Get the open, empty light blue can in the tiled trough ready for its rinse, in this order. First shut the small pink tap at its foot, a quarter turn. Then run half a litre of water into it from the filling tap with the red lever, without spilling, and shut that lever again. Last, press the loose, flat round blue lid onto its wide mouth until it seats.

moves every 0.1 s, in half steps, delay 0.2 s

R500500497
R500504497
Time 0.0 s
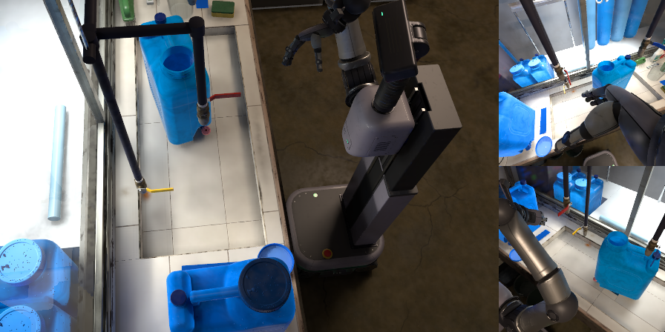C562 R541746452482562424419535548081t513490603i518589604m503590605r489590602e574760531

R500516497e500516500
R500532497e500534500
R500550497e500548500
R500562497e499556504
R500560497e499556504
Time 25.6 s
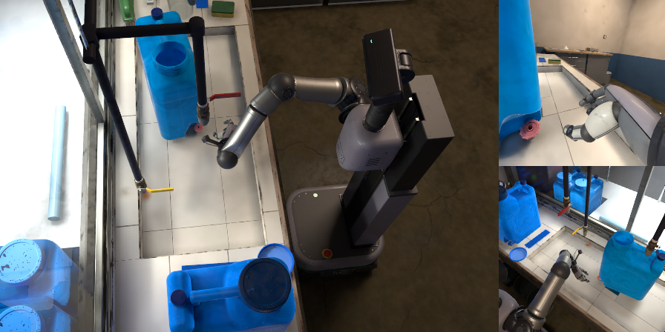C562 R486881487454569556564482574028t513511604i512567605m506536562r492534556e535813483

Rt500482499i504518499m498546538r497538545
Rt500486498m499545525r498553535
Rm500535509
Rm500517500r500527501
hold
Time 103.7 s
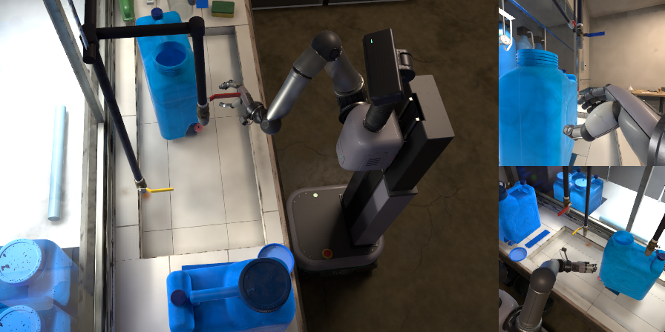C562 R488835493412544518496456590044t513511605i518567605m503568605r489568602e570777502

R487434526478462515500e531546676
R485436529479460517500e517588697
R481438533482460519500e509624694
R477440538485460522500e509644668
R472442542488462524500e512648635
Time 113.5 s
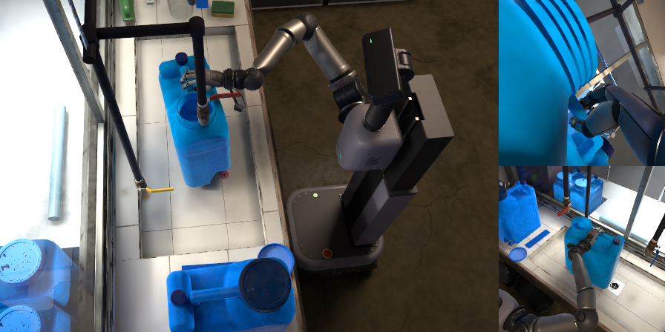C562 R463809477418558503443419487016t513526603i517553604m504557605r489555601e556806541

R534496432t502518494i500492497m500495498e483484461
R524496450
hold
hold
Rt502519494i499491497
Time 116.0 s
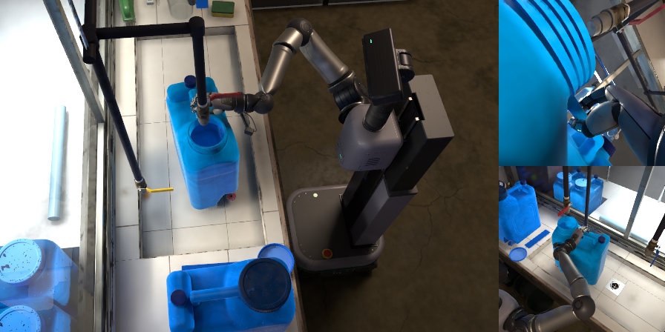C562 R470814460417555499445417490016t512526603i517553605m503557605r490556601e551804533

R504496498t501505499i500498499m500499499r500499500
R507496498t500499500i500501500m500501500r500501500
R507494498t500498500i500502500m500502500r500503500
Rt500498500i500503500m500503500r500504500
R507494498502500501500t500497500i500504500m500505500r500505500
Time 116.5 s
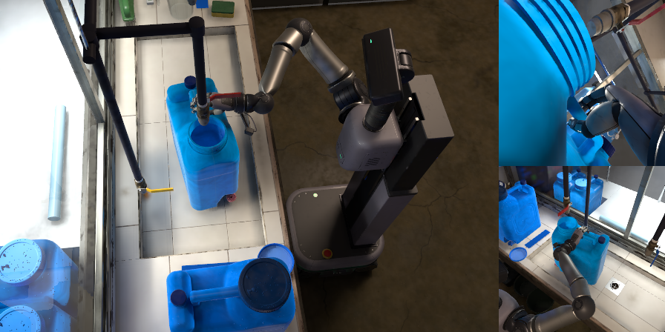C562 R470814460417555499445417490020t512523603i517554605m503558605r490556601e551804533

R508494496t500490501i500512501m500509501r500509501
R512494497t500488501
R521488499t501488500r500506501
R534480499t500496500
R550468499
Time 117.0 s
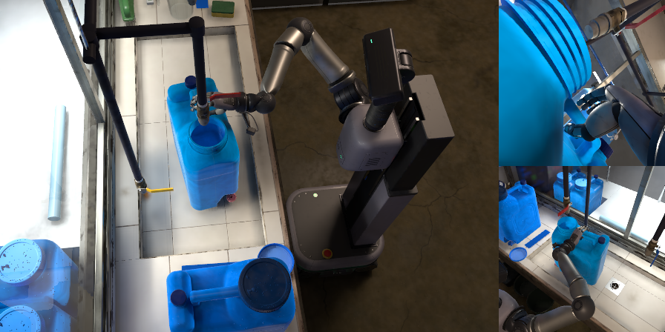C562 R472813460416555499446417489043t512511604i518566605m503567606r490567602e551803533

R560460499i500501500
R560460499
R550466499t500501500
R532480498
hold
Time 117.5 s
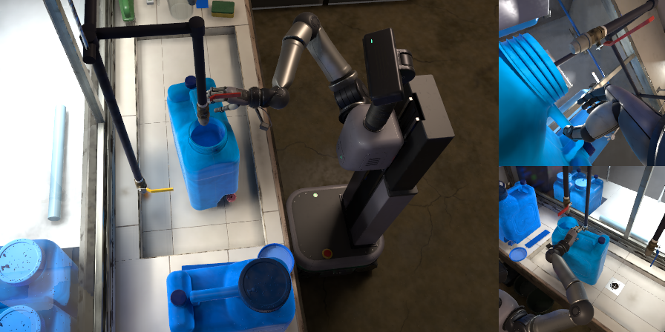C562 R483806461416555499446417489045t512510604i518567605m503567606r490567602e557799536

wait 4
R500500497
R498500496
hold
hold
hold
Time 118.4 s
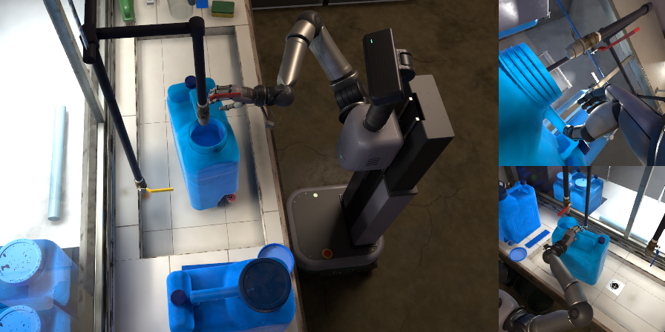C562 R485805461416555499446417489044t512511604i518567605m503567606r490567602e558799536

R507490501496494502500
R514482501492486504500
R522468505487476507500
R527460504483468509500e520538552
R532454505478464511500
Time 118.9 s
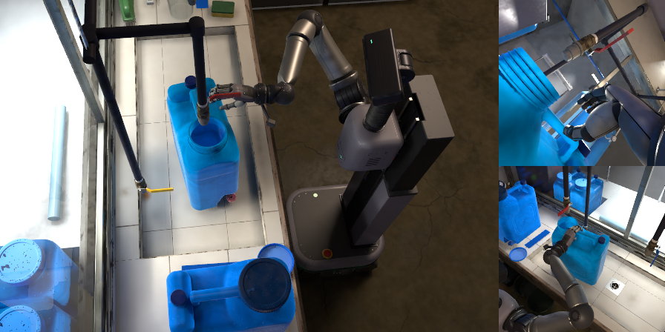C562 R486803461416554493447416489044t512511604i518567605m503567606r490567602e559800538

R532452505478462511500
R532452505478460511500
R532450505481458511500
R529452505484458510500
R526450506485458509500
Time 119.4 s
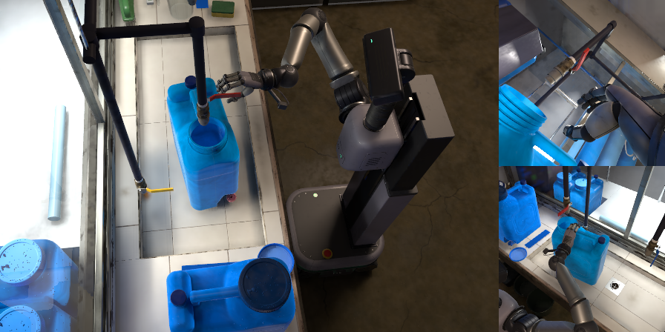C562 R492793461418544463457410490044t512511604i518567605m503567606r490567602e564808549

R523452506488456508500
R521450506489456507500
R519450505494454508500
R515450504497454508500
R513452503501454506500
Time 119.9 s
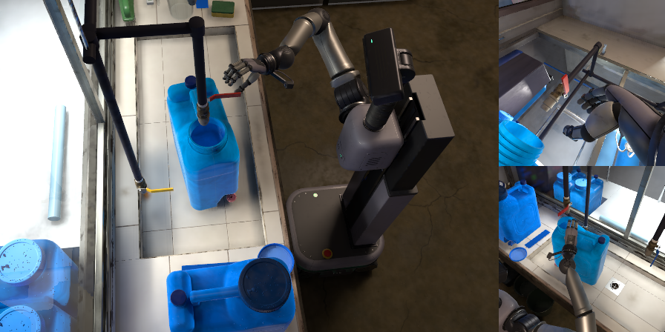C562 R498782462432534435467407486044t512511604i518567605m503567606r490567602e568815555

R510448503503454505500
R508446506506456505500
R504446508512458504500e518428461
R501450508517458504500e499440456
R498456503523460503500e477452451
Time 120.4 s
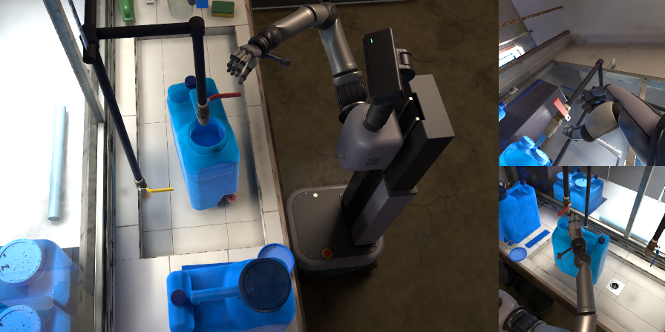C562 R501771462457533416477406475044t512511604i518567605m503567606r490567602e574806553

R493464492523462503500e463462447
R492476481522466502500e455470444
R492494468514476501500
R493508461
R497510469
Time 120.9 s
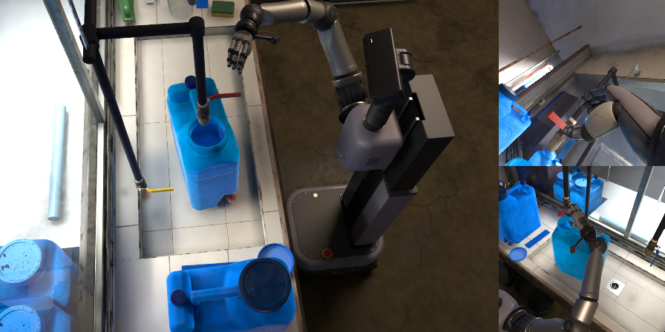C562 R500764461482546413490411455044t512511604i518567605m503567606r490568602e568794540

hold
R501502493
hold
hold
hold
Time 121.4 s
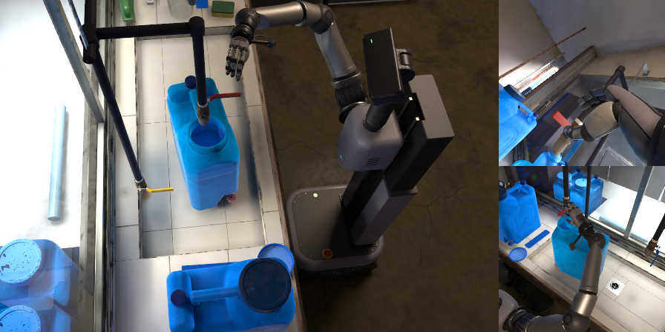C562 R499765458483547413491412454044t512511604i518567605m503567606r490568602e566794539

R499508482
R496516466
R492524453
R490524448
R490524451
R494522457
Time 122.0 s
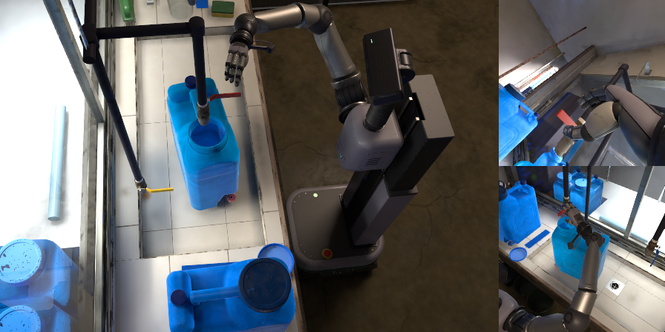C562 R499768453483547413491412454044t512511604i518567605m503567606r490568602e565794537

R495514471
hold
hold
hold
Rt500505500i500496500m500495500r500496500
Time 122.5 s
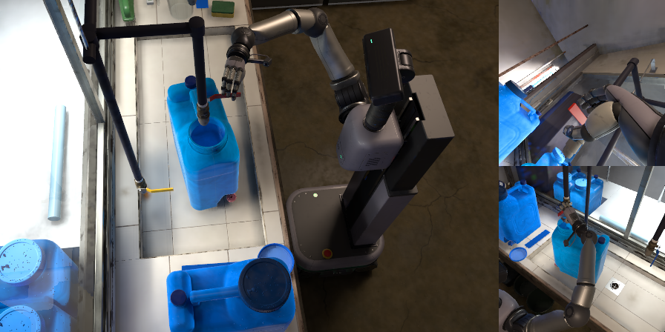C562 R497772446483547413491412454044t512511604i518567605m503567606r490568602e561795535

R502500497i500495500r500495500
Rt500505500i500495500m500494500r500495500
Rt500504500i500495500m500494500r500495500
Rt500504500i500494500m500494500r500494500
Rt500504500i500494500m500494500r500494500
Rt500504500i500494500m500494500r500494500
